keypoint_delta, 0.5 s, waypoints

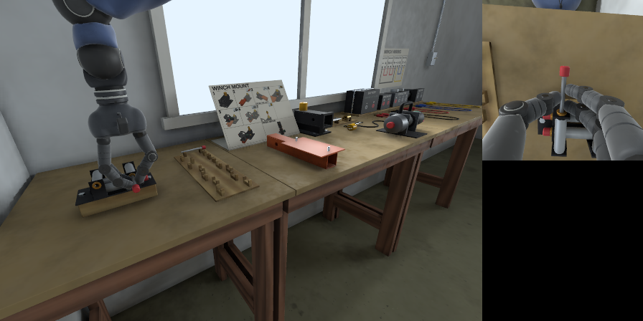R -275 224 478, 0 100 0, -85 0 -52, 3, tips 0 -13 176, 15 13 178, -15 12 178. Camera 311, -2 37 93, 100 5 0

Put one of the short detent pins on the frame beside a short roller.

R500500500515500510485500492t500490500i500509500m500509500
